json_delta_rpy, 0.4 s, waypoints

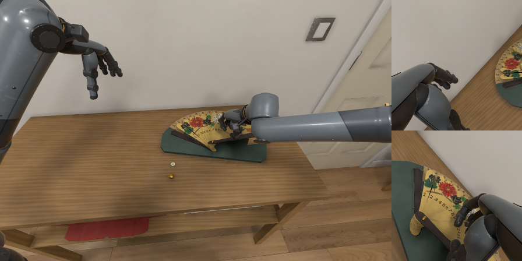R 612 -50 98, 0 0 -100, 84 54 0, 11, tips 17 27 108, 26 66 109, 6 44 75, -13 40 67. L 515 319 344, 0 0 -100, -100 0 0, 96, tips 17 13 122, 29 -106 123, 6 -107 125, -18 -107 121. Base. Head 8 45. Camera 130 12 586, 70 10 -71, 14 -99 0

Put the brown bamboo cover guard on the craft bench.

{"right": {"position": {"x": 14.9, "y": -29.3, "z": -16.9}, "rotation": {"roll": -0.3, "pitch": 0.1, "yaw": -9.5}, "grip": 0.12, "thumb": {"thumb_x": 0.2, "thumb_y": -0.4, "thumb_z": -0.3}, "index": {"index_x": 0.0, "index_y": 0.2, "index_z": -0.2}, "middle": {"middle_x": 0.0, "middle_y": 0.0, "middle_z": 0.4}, "ring": {"ring_x": -0.1, "ring_y": 0.1, "ring_z": -0.6}}, "left": {"position": {"x": 0.3, "y": 0.0, "z": 1.0}}}
